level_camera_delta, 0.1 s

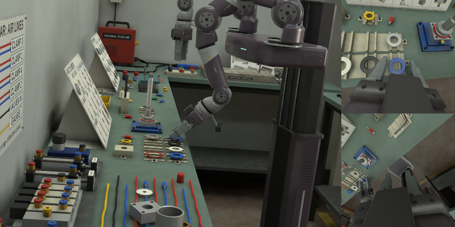R 65 271 2229, 0 100 0, 44 0 90, 40. L 64 512 1899, -68 73 11, 16 0 99, 60. Base. Camera 543, 2 22 97, 100 -9 0

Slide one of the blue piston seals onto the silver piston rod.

R500500500 L500506500500500500500 B500500500
